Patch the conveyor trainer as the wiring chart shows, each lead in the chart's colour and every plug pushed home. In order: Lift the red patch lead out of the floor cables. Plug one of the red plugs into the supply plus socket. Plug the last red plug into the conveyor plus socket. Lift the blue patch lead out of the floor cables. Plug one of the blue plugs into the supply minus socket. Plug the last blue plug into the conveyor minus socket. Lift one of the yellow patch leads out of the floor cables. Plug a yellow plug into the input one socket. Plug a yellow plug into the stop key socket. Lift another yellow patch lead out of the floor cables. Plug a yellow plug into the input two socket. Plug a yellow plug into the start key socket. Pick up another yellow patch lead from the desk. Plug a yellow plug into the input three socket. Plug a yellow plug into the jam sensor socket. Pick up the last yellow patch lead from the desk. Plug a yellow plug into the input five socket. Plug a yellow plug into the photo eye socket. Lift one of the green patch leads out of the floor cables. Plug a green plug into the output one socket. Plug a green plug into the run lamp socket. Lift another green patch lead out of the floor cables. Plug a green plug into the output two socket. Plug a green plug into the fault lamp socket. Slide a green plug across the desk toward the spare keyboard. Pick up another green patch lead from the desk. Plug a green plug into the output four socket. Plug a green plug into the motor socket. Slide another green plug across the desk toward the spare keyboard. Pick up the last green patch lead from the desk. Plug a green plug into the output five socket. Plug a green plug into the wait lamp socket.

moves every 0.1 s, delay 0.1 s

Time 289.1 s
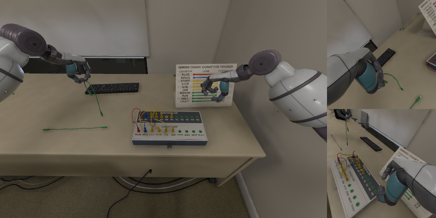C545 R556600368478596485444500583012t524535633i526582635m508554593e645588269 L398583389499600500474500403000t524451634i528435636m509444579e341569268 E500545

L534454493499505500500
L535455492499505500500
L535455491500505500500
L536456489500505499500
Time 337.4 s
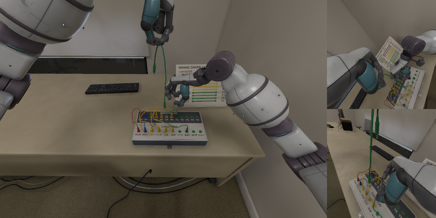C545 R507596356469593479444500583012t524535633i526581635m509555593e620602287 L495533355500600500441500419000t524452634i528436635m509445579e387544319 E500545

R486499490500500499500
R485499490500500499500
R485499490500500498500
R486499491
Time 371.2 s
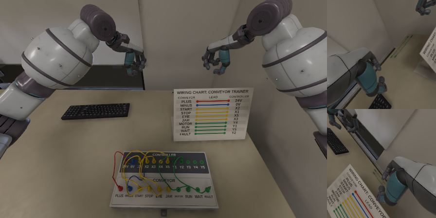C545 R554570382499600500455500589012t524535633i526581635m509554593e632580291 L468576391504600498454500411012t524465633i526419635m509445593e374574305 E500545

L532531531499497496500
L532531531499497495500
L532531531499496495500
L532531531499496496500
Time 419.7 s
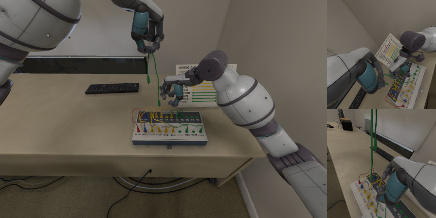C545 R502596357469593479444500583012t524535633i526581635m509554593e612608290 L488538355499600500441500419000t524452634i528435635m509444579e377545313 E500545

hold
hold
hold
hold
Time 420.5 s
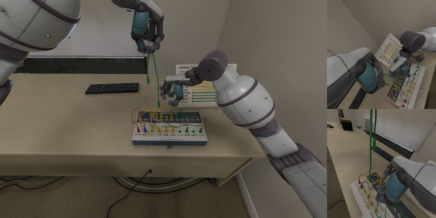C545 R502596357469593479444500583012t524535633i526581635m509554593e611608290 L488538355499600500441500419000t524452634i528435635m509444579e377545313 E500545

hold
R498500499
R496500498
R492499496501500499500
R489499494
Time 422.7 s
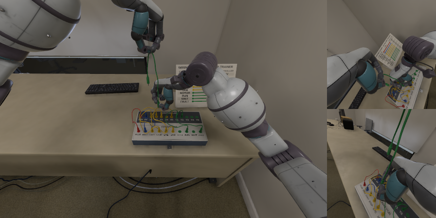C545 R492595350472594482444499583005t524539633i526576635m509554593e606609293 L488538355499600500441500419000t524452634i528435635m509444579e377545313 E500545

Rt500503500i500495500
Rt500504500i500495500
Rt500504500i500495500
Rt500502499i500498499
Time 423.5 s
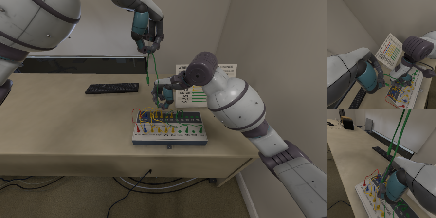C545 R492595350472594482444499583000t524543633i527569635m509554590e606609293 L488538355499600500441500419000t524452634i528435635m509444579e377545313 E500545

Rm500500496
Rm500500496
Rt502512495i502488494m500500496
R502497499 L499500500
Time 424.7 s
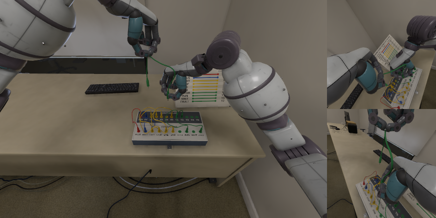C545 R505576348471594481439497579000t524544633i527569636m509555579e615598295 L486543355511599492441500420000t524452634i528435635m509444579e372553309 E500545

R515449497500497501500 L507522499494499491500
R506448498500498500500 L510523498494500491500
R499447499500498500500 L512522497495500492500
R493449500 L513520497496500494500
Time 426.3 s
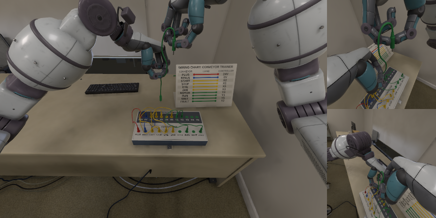C545 R505532346471594481435496576000t524544633i527569636m509555579e609570313 L497560352530593478441501419000t524452634i528435635m509444579e373570305 E500545

hold
hold
hold
Lt500500498i500498499m500501503
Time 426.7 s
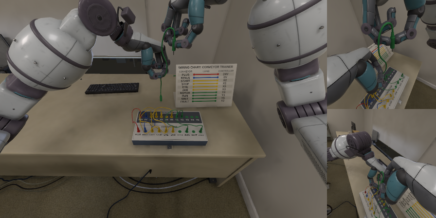C545 R505532346471594481435496576000t524544633i527569636m509555579e609570313 L497560352530593478441501419000t524452634i528435635m509444579e373570305 E500545

Lt500508499i499489500m500502509
Lt500513501i498484500m500499510
Lt500511501m500500508
Lm499500506
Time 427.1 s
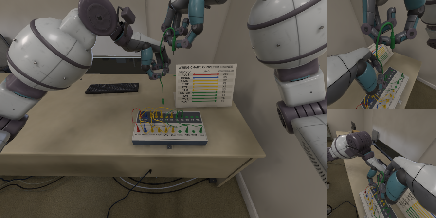C545 R505532346471594481435496576000t524544633i527569636m509555579e609570313 L497560352530593478441501419003t524459633i527425635m509446587e373570305 E500545

hold
Lm500500502
hold
hold
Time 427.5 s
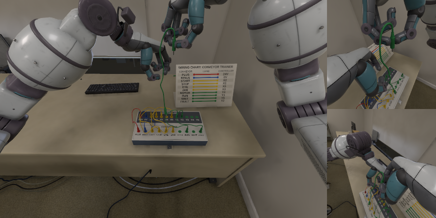C545 R505532346471594481435496576000t524544633i527569636m509555579e609570313 L497560352530593478441501419012t524464633i526419635m508446593e373570305 E500545

L500502500
L499508500
L498516500e495505494
L497525499499500500500e492509490
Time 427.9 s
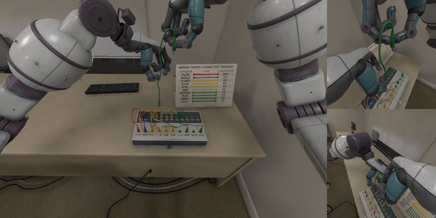C545 R505532346471594481435496576000t524544633i527569636m509555579e609570313 L496562352530593478441500419012t524464633i526419635m509446593e372571304 E500545

L496532498
L495538498
L496542498
L495543498
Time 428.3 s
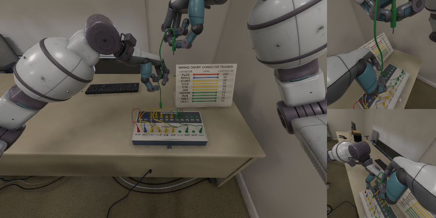C545 R505532346471594481435496576000t524544633i527569636m509555579e609570313 L495576351530593477441500419012t524464633i526419635m509446593e369579298 E500545

L495541497
L496536498
L497530498500499501500
L498521499
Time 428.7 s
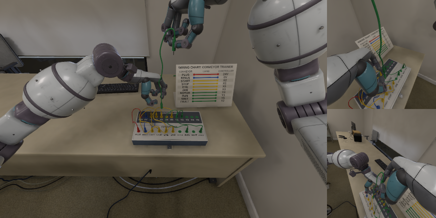C545 R505532346471594481435496576000t524544633i527569636m509555579e609570313 L493591350530592477441500419012t524464633i526419635m509446593e366585293 E500545

L499513499
L499505500
hold
hold
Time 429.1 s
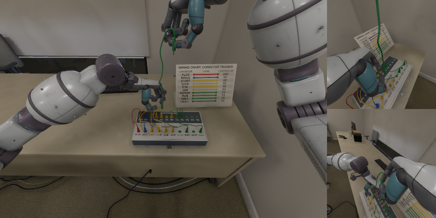C545 R505532346471594481435496576000t524544633i527569636m509555579e609570313 L493597350530593478441499419012t524464633i526419635m509446593e365587290 E500545

hold
hold
hold
hold
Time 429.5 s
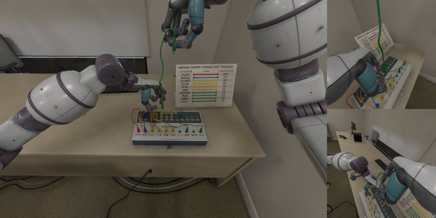C545 R505532346471594481435496576000t524544633i527569636m509555579e609570313 L493597350530593478441499419012t524464633i526419635m509446593e365587290 E500545

hold
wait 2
L501500502501500499500
L501499503502500498500
L504499502503501497500
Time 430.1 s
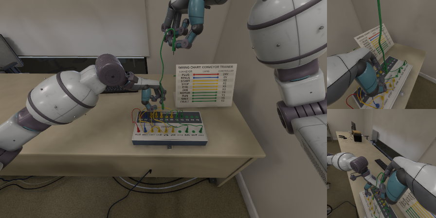C545 R505532346471594481435496576000t524544633i527569636m509555579e609570313 L493597351530593478441500419012t524464633i526419635m509446593e365587290 E500545

L507498500503501497500
L510499496502500498500
L510499494e503500503
L509500494e502499503
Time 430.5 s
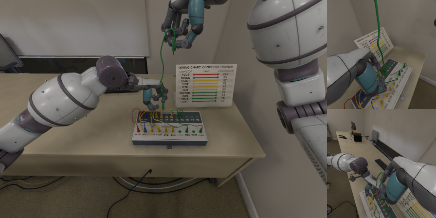C545 R505532346471594481435496576000t524544633i527569636m509555579e609570313 L496596350534592481441505419012t524464633i526419635m509446593e366589290 E500545

Rt503511495i502488493m500501500 L505500497
L502500499
hold
hold
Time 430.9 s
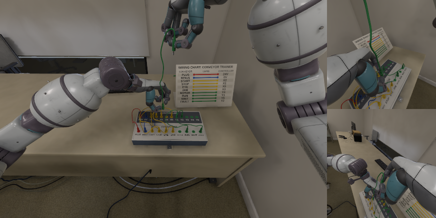C545 R505532346471594481435496576000t524543633i527569635m509556578e609570313 L498596349534592481441505419012t524464633i526419635m509446593e367589291 E500545

L500500500
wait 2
L501500499t500497500i500503500
L503500498t500495500i500505500
hold
L501500499i501505500
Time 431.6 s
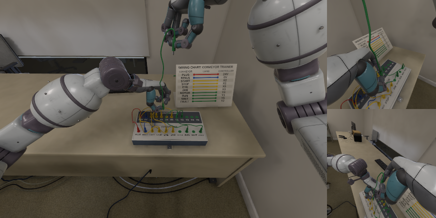C545 R505532346471594481435496576000t524543633i527568635m509556578e609570313 L499596349534592481441505419008t524462633i526422635m509446593e367589291 E500545

Lt500498500i501505500
Lt500498500i501505500
Lt500497500i501505500
Lt500496500i500505500
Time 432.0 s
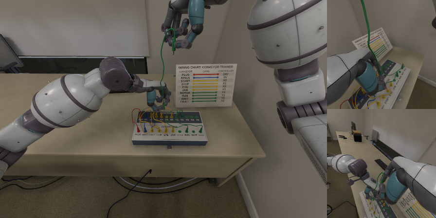C545 R505532346471594481435496576000t524543633i527568635m509556578e609570313 L499596348534592481441505419002t524459634i527428635m509446593e367589291 E500545

Lt500500499i500500499
Lt500496497i500504497m500500498
Lt501491495i502508495m500501496
Lt501488494i502511494
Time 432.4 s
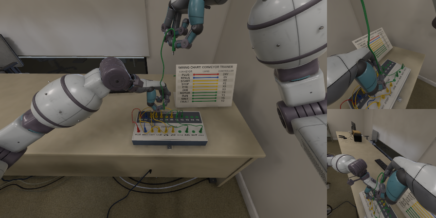C545 R505532346471594481435496576000t524543633i527568635m509556578e609570313 L499596348534592481441505419000t524458633i527430635m509446592e367589291 E500545

Li502510495m500500496
Lt502489495i502511494m500500496
Lm500500496
Lm500500496
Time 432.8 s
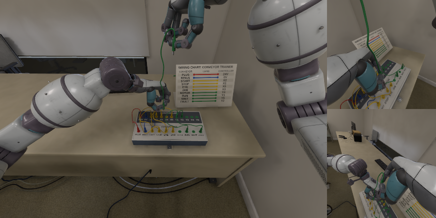C545 R505532346471594481435496576000t524543633i527568635m509556578e609570313 L499596348534592481441505419000t524456632i527431635m509446586e367589291 E500545

Rt503514494i503486491 L501500500t502487494i502513493m500500496
R503504500t503517492i504484489 L505502501500501500500t502484492i503516491m500500496
R508509500i504483489 L510504501t503483492
R515517500499501500500t503518491i504482488 L521509503501502501500t503482491i504517490m500499498
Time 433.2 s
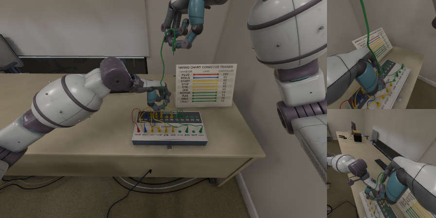C545 R506533346471594481435496576000t525544633i527569635m509556578e610571312 L500597349534592481440505420000t524456632i528431635m509446581e369590292 E500545

R522524500 L531513505501504502500m500499498
R529533501499501500500 L539518506501505502500
R533538501499502500500 L541522506500505501500
R534541500 L535530505500504501500
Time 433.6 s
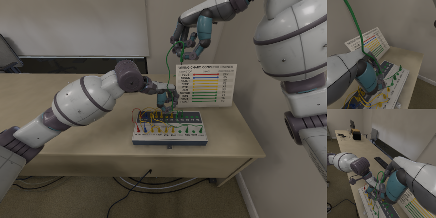C545 R516544347470593480437497577000t525544633i527568635m509556578e620580302 L513603350530593480436505423000t524456633i527431635m509445579e381594300 E500545

R534540500499502499500 L526536504501503501500
R534540500499502499500 L514542502e510517495
R534540500 L506545500e503517489
R534541500499501499500 L501544500e499517487
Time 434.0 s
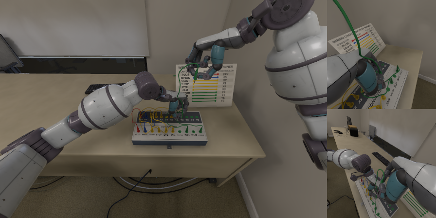C545 R530561346470593480439498579000t525544633i527568635m509556578e632590285 L522618352528594479433504426000t524456633i527431635m509445579e387601299 E500545

R534540500499502499500 L500540499
R534540500499502500500 L500531500
R534540500499502500500 L500522499
R534541500499502499500 L500513498
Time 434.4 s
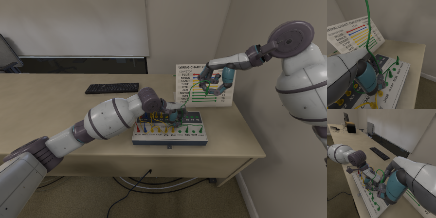C545 R544578346470593479441499581000t525544633i527568635m509556578e641595268 L523633352529593479433504426000t524456633i527431635m509445579e387607295 E500545

R534541500 L500507498
R534540500499502499500e514508462 L499503496
R532538500 L499502494
R527532500 L499501494
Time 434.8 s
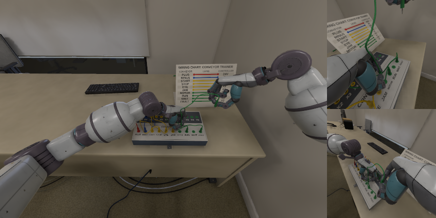C545 R557593346469593479443500582000t525544633i527568635m509556578e646598256 L523635351529593479433504426000t524456633i527431635m509445579e387608294 E500545

R521525500500501499500 L500500494
R514516501 L500499496
R506509500 L500499497
R502503500
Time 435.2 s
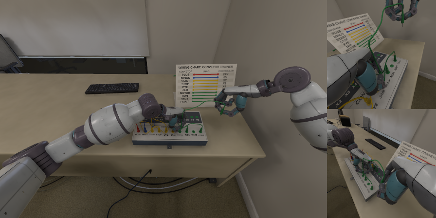C545 R566604346469593479444500583000t525544633i527568635m509556578e649599246 L522636349529593480433505426000t524456633i527431635m509445579e386608293 E500545

hold
hold
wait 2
L499501500
L498502499499501500500
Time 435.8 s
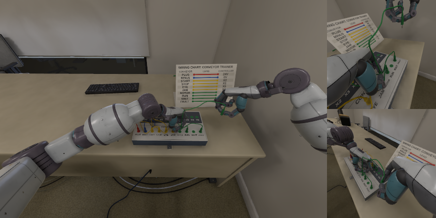C545 R566605346470593479444500583000t525544633i527568635m509556578e649599246 L522636348529593480433504426000t524456633i527431635m509445579e386608293 E500545

L498503499
L499504500499500500500
L500506500
R500500500500500501500 L500506500
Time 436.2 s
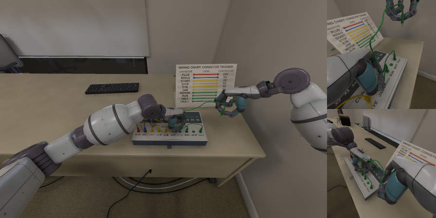C545 R566604346470593479444501583000t525544633i527568635m509556578e649599246 L522637348529593478433503426000t524456633i527431635m509445579e386609292 E500545

L500506500
L500506500
L500508499
L500509499
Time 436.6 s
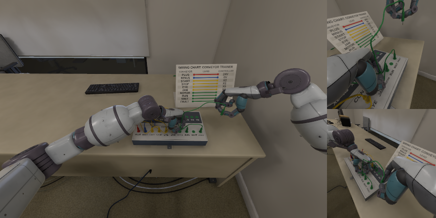C545 R566604347469593479444500583000t525544633i527568635m509556578e649599246 L522639348529593478433504426000t524456633i527431635m509445579e386610292 E500545

R500500501 L500510499
L500510499
L500512499
L500513499
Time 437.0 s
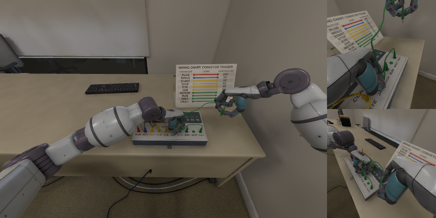C545 R566604347469593479444500583000t525544633i527568635m509556578e649599246 L522640348529593479433504426000t524456632i527431635m509445579e386610291 E500545

L500514499
L500501501
L500501500
L500501500
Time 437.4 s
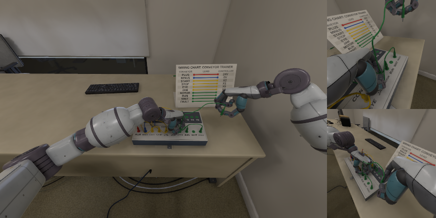C545 R566604347469593479444500583000t525544633i527568635m509556578e649599246 L522641348529593478433503426000t524456633i527431635m509445579e386610291 E500545

hold
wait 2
Lm500499500
Lt502485493i503513492m500499501
L500501499t501496498i501502497m500501507
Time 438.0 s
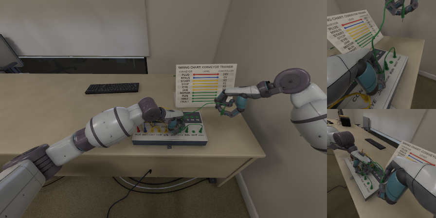C545 R566604347469593479444500583000t525544633i527568635m509556578e649599246 L522641348529593478433504426000t524456633i528431635m509444579e386610291 E500545

Lt500506500i498491500m500499509
Lt500509501i497488500m500501511
Lt500510502i497488501m500500507
Lt500508501i499495500m500501505
